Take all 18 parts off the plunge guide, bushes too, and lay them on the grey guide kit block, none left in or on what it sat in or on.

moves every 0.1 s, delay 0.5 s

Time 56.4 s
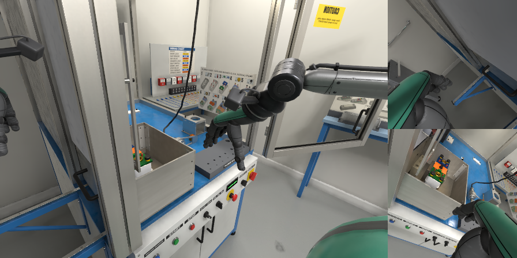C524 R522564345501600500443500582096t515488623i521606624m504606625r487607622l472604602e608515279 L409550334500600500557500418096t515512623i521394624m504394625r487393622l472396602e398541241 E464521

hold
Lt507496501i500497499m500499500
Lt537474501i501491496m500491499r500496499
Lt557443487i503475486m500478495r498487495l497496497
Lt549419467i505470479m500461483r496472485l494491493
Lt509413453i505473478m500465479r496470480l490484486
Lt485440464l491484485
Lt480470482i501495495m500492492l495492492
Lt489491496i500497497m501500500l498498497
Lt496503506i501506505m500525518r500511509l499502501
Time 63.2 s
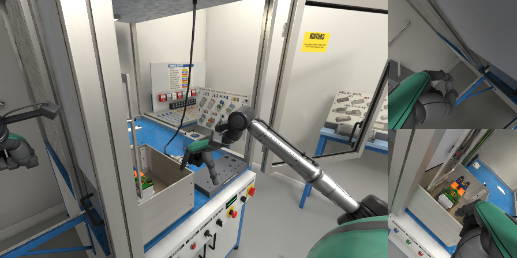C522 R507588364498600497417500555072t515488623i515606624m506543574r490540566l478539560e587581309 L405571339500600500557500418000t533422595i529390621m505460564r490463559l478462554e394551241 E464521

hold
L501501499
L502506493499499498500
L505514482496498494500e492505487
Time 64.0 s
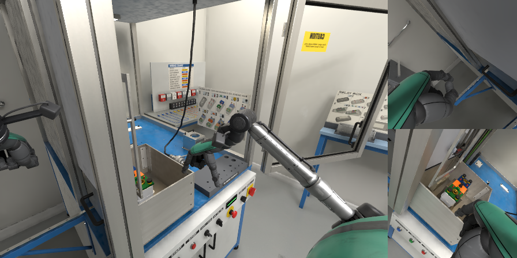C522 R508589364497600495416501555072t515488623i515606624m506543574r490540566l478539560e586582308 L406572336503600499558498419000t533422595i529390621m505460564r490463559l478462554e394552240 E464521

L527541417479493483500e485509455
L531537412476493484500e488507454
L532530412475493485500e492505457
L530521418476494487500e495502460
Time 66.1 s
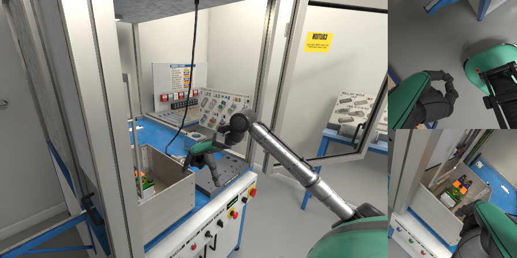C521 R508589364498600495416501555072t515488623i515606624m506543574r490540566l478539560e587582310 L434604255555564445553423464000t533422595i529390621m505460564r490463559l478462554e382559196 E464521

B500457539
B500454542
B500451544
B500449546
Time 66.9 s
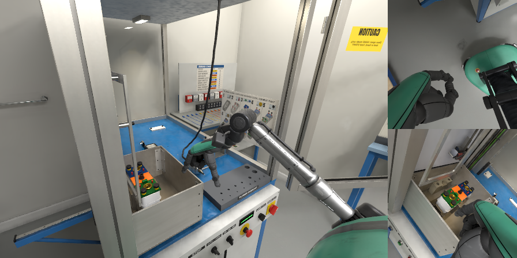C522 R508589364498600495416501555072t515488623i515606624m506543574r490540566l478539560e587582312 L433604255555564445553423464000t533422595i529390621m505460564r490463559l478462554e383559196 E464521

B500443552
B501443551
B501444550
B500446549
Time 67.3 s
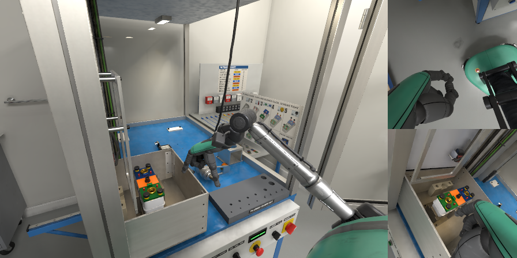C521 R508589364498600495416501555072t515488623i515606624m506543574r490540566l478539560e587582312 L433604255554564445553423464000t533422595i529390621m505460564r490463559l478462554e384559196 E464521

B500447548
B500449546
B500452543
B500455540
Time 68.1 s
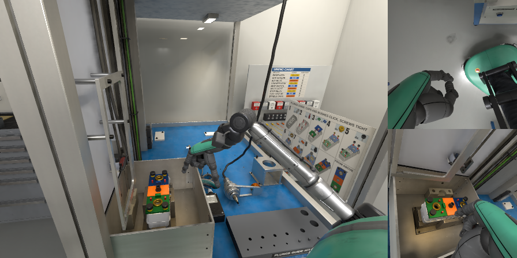C522 R508589364497600495416501555072t515488623i515606624m506543574r490540566l478539560e587582311 L433604255554564445554423464000t533422595i529390621m505460564r490463559l478462554e383559196 E464521

B499475522
B500480518
B500485513
B500491509
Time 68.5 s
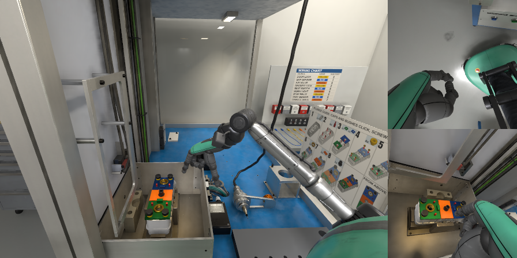C522 R508589364497600495417501555072t515488623i515606624m506543574r490540566l478539560e586582310 L433604255554564445554424464000t533422595i529390621m505460564r490463559l478462554e381559196 E464521

B500496504
hold
hold
hold
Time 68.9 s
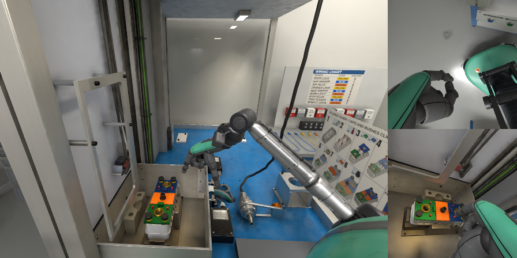C522 R507589364497600495417501555072t515488623i515606624m506543574r490540566l478539560e586582309 L433604255554564445554424464000t533422595i529390621m505460564r490463559l478462554e380559196 E464521

hold
hold
E500513
E501536
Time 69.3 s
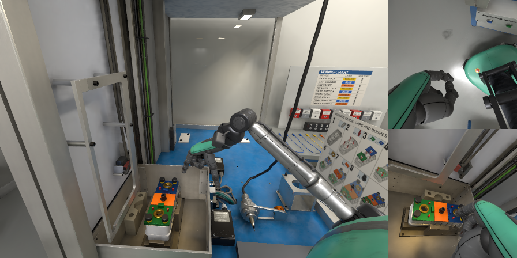C522 R508589364498600495416501555072t515488623i515606624m506543574r490540566l478539560e586582308 L434604255554564445553423464000t533422595i529390621m505460564r490463559l478462554e381559196 E464521

E501556
E501559
E500541
hold
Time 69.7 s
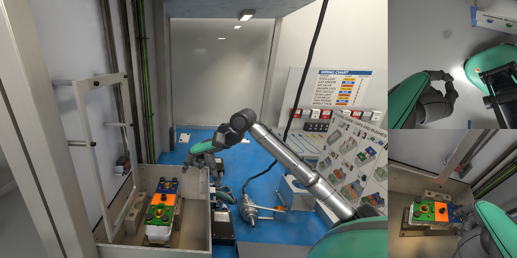C522 R508589364497600495416501555072t515488623i515606624m506543574r490540566l478539560e586582308 L433604255554564445554423464000t533422595i529390621m505460564r490463559l478462554e380559196 E464521

hold
hold
hold
hold
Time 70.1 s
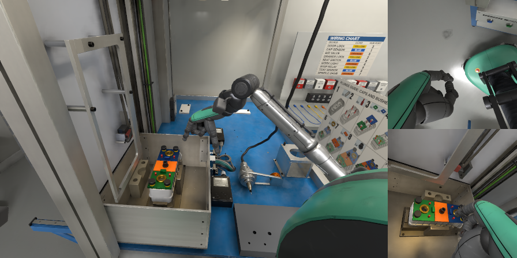C534 R508584364497600495417501555072t515488623i515606624m506543574r490540566l478539560e586577308 L433599255554564445553423464000t533422595i529390621m505460564r490463559l478462554e380554197 E464533

hold
R497509504t500503501i500497501 L503499504502502502500
R493519508500499501500t500509502i500492502 L507498508504505503500
R489529512501499503500t500511501i500489501 L511498513506508505500
R485537515501499503500t500512500i500487499 L514498516508510507500
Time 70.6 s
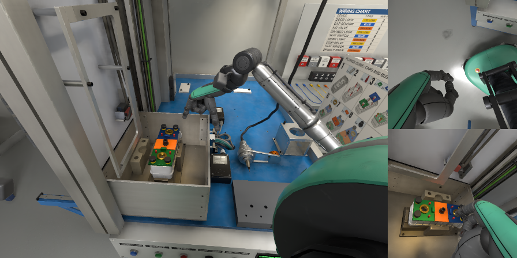C536 R508583364497600495417501555072t515488623i515606624m506543574r490540566l478539560e586576308 L433598255554564445553423464000t533422595i529390621m505460564r490463559l478462554e380553197 E464536

R479541518501499503500t500509497i500489493 L516498519509511508500
R473541519t500509492i500488486 L517498520510512509500
R467536517502500499500t500512484i500489484 L517497520511512509500
R462529515503502497500t501510485i501490489 L517497519510512508500
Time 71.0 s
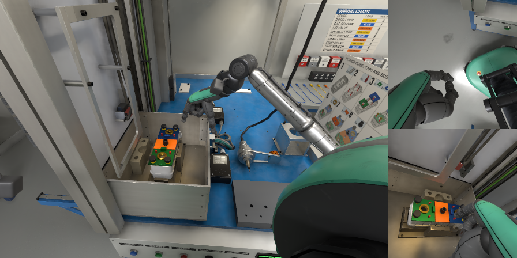C536 R505591367496600495416499554059t515496625i515597626m506543574r490540566l478539560e585579308 L436598259548569445554428456000t533422595i529390621m505460564r490463559l478462554e381554202 E464536

R463521512503503496500t501510490i502490496 L518498519510512508500e506491528
R469516510503502497500t501511496i501494499 L518498519511512509500e506482528
R477511507503502498500t500507498i501493498m500500499r500500499l500501499 L517497519511512509500
R485507504t500500499i500498500m501500500r500500499l500501500 L518498519510512509500
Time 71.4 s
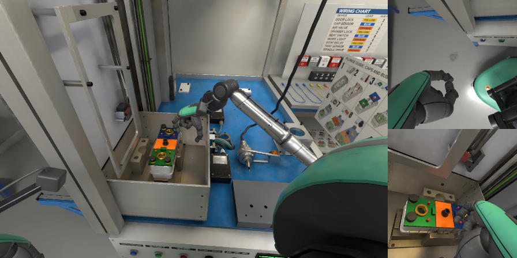C536 R494608375494600496415497553036t516510616i516579612m506543574r490540566l478539560e575585310 L443597267528582450553443437000t533422595i529390621m505460564r490463559l478462554e382554214 E464536

R492502502t500499500i500499501m500500501r499500500 L518498519510512508500
R497501501t500501500m500500501r500500501 L518498519510512508500
L517498519511512509500
Rt500506499i501493498m500500499r500500499l501500499 L517499518511513509500
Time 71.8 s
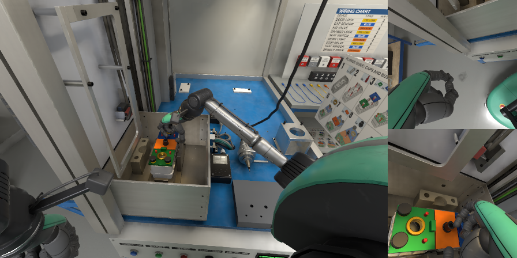C537 R481616380500600499417500556019t517523606i517570607m506543574r490540566l478539560e562588314 L450597276508591460546461420000t533422595i529390621m505460564r490463559l478462554e386549227 E464536

Rt501513496i502486494m500500497r500500497l501500497 L517499518510513508500
Rt501501500i500501500m500500499r500500499l500499500 L517499518510512508500
Rm500500501r500500501 L516499518510511508500e515491518
L515499517510511508500e512490515
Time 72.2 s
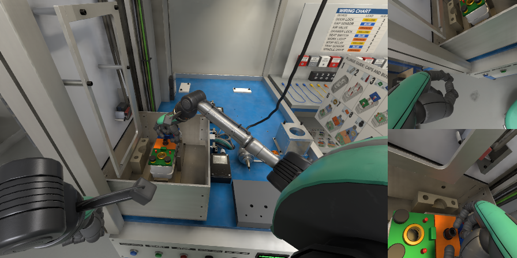C536 R479617381500600500417500556018t517524606i517569608m506543575r490540566l478540560e560588314 L457596285490596474534479408000t533422595i529390621m505460564r490463559l478462554e392547238 E464536

L513499514509510507500
L511499511507508505500
L508499508505506503500
L505500506503504502500
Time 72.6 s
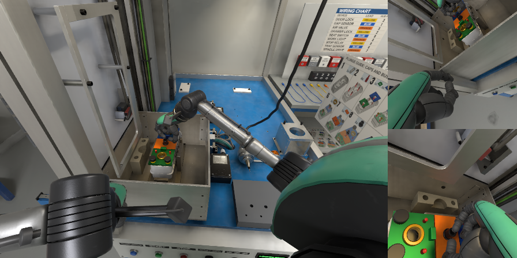C536 R479617381500600500417500556011t518528605i518565607m506543573r490540565l478539559e560588314 L464596293474596492518497402000t533422595i529390621m505460564r490463559l478462554e398544246 E464536

L502500503502502501500
hold
hold
R497504504500500499500 L500500499500500500500
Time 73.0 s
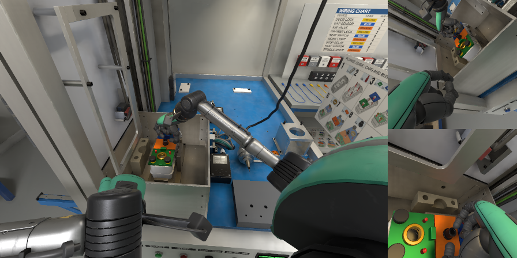C536 R479617381500600500417500556015t518526606i517568607m506543574r490540566l478539560e560588314 L468595299466594506505508400000t533422595i529390621m505460564r490463559l478462554e402542251 E464536

R495509509
R495511509
R496512507
R497511504
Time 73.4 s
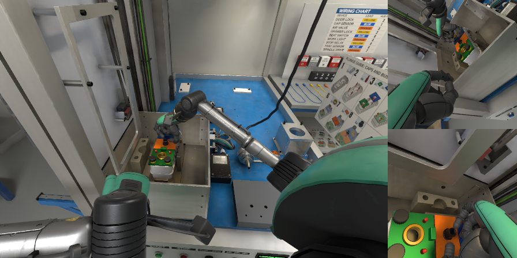C536 R479617381499600500417500556015t518526606i517568607m506543574r490540566l478539560e560588314 L469595300466593508503510401000t533422595i529390621m505460564r490463559l478462554e403542251 E464536

R498509502
R500505500
hold
R500500500
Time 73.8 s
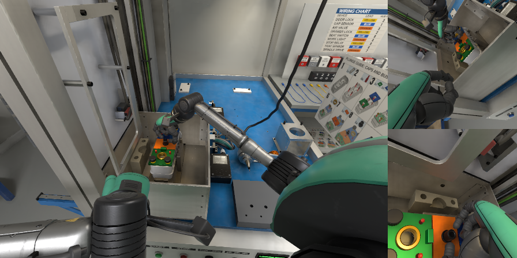C536 R477622384501600500417501556015t518526606i517568607m506543574r490540566l478539560e557588315 L469596300465593508503510401000t533422595i529390621m505460564r490463559l478462554e403542251 E464536

hold
Rt500502500i500498500
Rt500504500i500495500
hold
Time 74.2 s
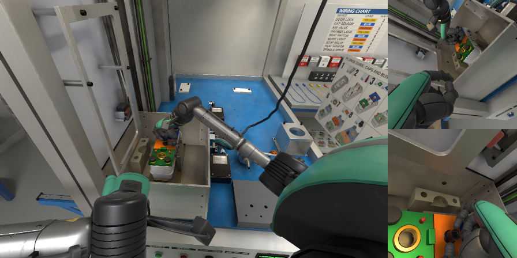C536 R476624385500600500417500556015t518526606i517568607m506543574r490540566l478539560e556589315 L469596300465593508503510401000t533422595i529390621m505460564r490463559l478462554e403542251 E464536

Rt500503500i501495500
Ri501495500
Rt500502500i501495500
Ri500498500
Ri500498499m500500499
Rt500504498i500496497m500500497r500500497l501501498
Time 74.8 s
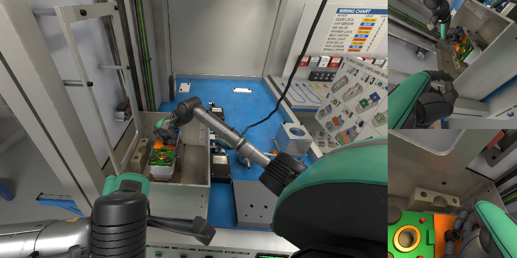C536 R476624385500600500417500556009t518529606i518564608m506543574r490540566l478539560e556589315 L469596300465593508503510401000t533422595i529390621m505460564r490463559l478462554e403542251 E464536

Rt500506497i501493496l501501497
Rm500500497r500500497
Rt500507497i501491496m500500497r500500497l501500497
Rm500500497r500500497
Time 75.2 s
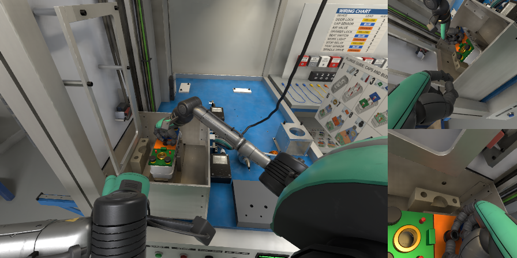C536 R476624385500600500417500556006t518531606i518560608m506543574r490540566l478539560e556589315 L469596300465593508503510401000t533422595i529390621m505460564r490463559l478462554e403542251 E464536

Rm500500497r500500497l500500498
Rt500506497i502491496m500500497r500500497l500500498
R500499500
R501492500t500505498i501492497m500500497r500501498l500501498
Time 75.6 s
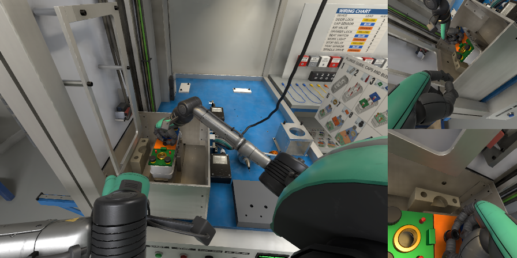C536 R476624385500600500417500556005t518532606i518560608m506543571r490540563l479540557e556589315 L469596300465593508503510401000t533422595i529390621m505460564r490463559l478462554e403542251 E464536

R502484499t500504498i501493496r500501498
R509480496499498500500i501493496m500501498l500501498
R518480493497496501500m500501498r500501499l500501499
R529479488496494502500t500503498i501494497l500501499 L501499500
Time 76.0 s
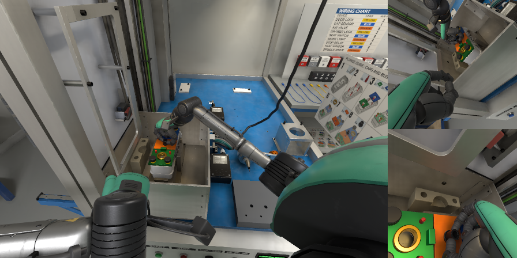C536 R476624385500600500417500556005t518533606i518560608m506544566r490540559l479540553e556589315 L469596300465593508503510401000t533422595i529390621m505460564r490463559l478462554e403542251 E464536

R539477485495493502500m500501499r499502499
R545477483494491502500
R547479481493490502500
R549485480493490501500
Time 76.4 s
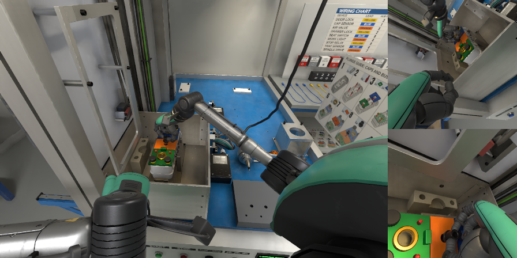C536 R479617384500600499416501555005t518532606i518560608m506544564r490541557l478541552e560587315 L469596300466594508503510401000t533422595i529390621m505460564r490463559l478462554e403542251 E464536

R550492480493492501500e533493483
R551497480494495501500e532496478
R552499480496499501500e531498472
R552500479498507500500e529505463
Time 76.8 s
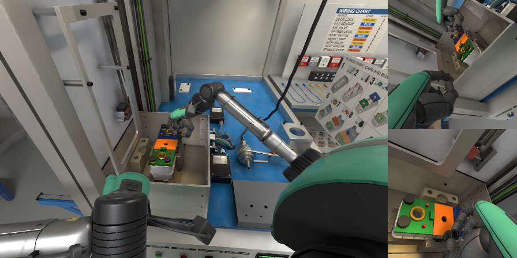C536 R496608376497600492411501545005t518532606i518560608m506545562r490543556l478542551e575583312 L469595300465593508503510401000t533422595i529390621m505460564r490463559l478462554e403542251 E464536

R551502478500514499500e524513454
R550508479501518498500
R549513481502519497500
R548518481502519497500
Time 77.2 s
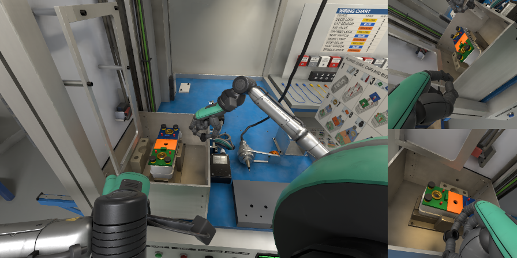C536 R517605367496599484407502536005t518532606i518560608m506545562r490543556l478542551e590581301 L469595300466594508503510401000t533422595i529390621m505460564r490463559l478462554e403542251 E464536

R547522481501519497500
R546525481501519496500
R546527481501519496500
R546527481501519497500
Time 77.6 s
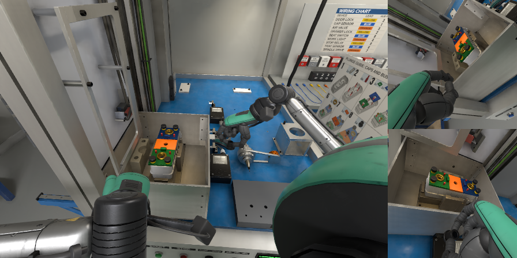C536 R538607358493599487417502555005t518532606i518560608m506545562r490543556l478542551e597588279 L469596300466594508503510401000t533422595i529390621m505460564r490463559l478462554e403542251 E464536

R546527481502519497500
R546527481502519497500t498503499
R546526481502519497500
R544525482502519497500
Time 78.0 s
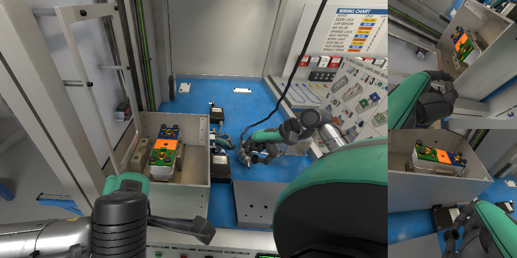C536 R561618349494600492438503579005t518532606i518560608m506545562r490543556l478542551e595594257 L469596300466594508503510401000t533422595i529390621m505460564r490463559l478462554e403542251 E464536

R541524483501518497500
R536521485501515497500
R529517487501512497500
R521513491501509498500
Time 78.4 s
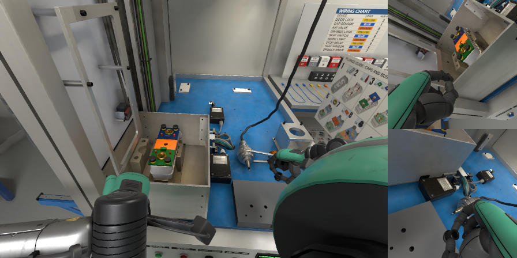C536 R578628341496600496460502592005t518532606i518560608m506545562r490543556l478542551e589596239 L469596300465593508503510401000t533422595i529390621m505460564r490463559l478462554e403542251 E464536

R515509494501507499500
R508504497
hold
hold
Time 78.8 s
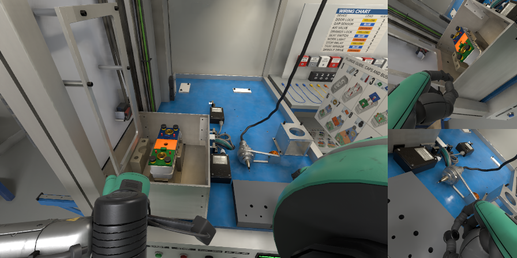C536 R597638333499600499485501599005t517532606i518560608m506545562r490543556l478542551e583596230 L469595300465593508503510401000t533422595i529390621m505460564r490463559l478462554e403542251 E464536

hold
hold
R499505500t501503498
R499511500
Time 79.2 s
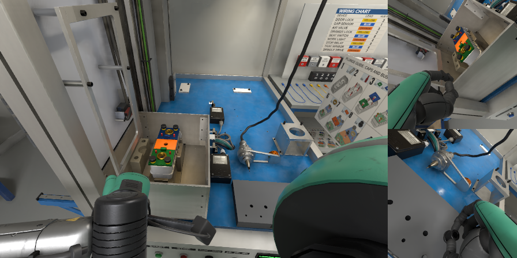C536 R601640332500600500492500600005t517532606i518560608m506545562r490543556l478542551e581596228 L469596300465593508503510401000t533422595i529390621m505460564r490463559l478462554e403542251 E464536

R499514500
R500514500
R500514500
R499513500
R499512500
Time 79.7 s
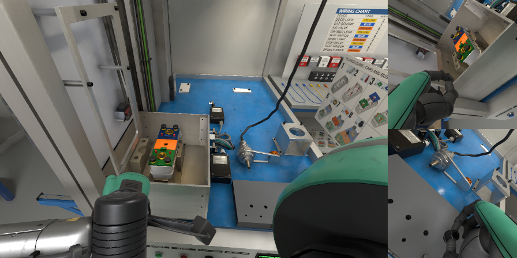C536 R600643332500600500491500600005t518532606i518560608m506545562r490543556l478542551e580597228 L469596300465593508503510401000t533422595i529390621m505460564r490463559l478462554e403542251 E464536

R499510500
hold
R500502499
R500500500
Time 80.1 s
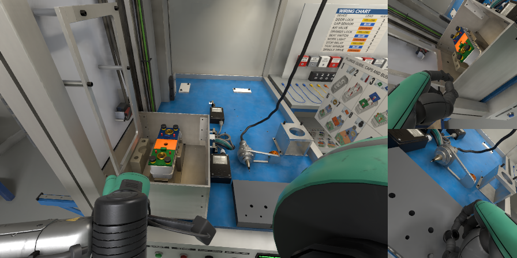C536 R600649332500600500491500600005t518532606i518560608m506545562r490543556l478542551e579598229 L469596300465593508503510401000t533422595i529390621m505460564r490463559l478462554e403542251 E464536

hold
hold
hold
R500499500t500501499i501497498
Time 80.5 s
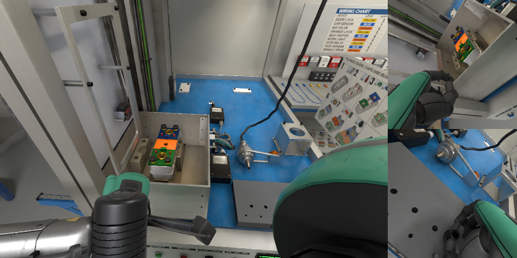C536 R600652332500600500491500600005t518532606i518560608m506545562r490543556l478542551e578599229 L469596300465593508503510401000t533422595i529390621m505460564r490463559l478462554e403542251 E464536

R500498500t501500500i500499500
Rt500499500i500501500
R500496499t500498500i500502500
R500489499t500497500i500502499
R499481500t499497501i499503500
R491472504500498500500t499492501i499508499m500499504r500500503l500499503
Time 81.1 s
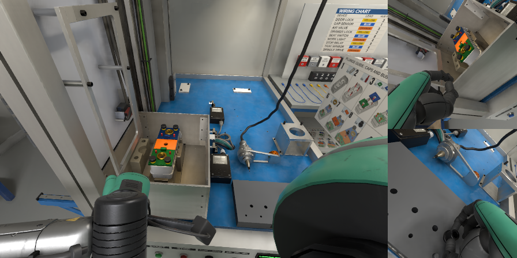C536 R600652332500600500491500600006t518532606i518560608m506545562r490543556l478542551e578599229 L469596300465593508503510401000t533422595i529390621m505460564r490463559l478462554e403542251 E464536

R481466508501495501500t498488500i498513499m500498507r500499504
R469467513501492502500t497485505i498516504m500498507r500498507l501498506
R460472517501490503500t497485512i498517513m500500506
R456474519501490503500t499485515i499514516m500500505r500501503l500500503
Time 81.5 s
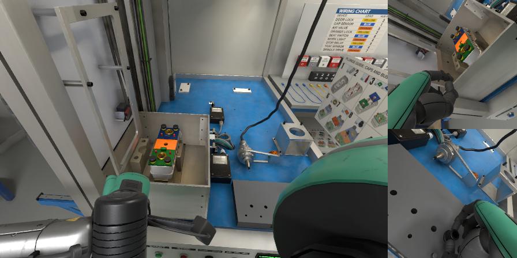C536 R600648332500600500491500600010t518530606i518563608m506545562r490543556l478542551e579598228 L469596300465593508503510401000t533422595i529390621m505460564r490463559l478462554e403542251 E464536

R455475519501490504500t501482511i500515511r500500502l500500502e512500521
R454474518502489504500t503483505i501511505r500500502e513500524
R454474518502489503500t501490502i500509501r500499502e510503528
R455475518501489503500t499496500i500505500l501500501
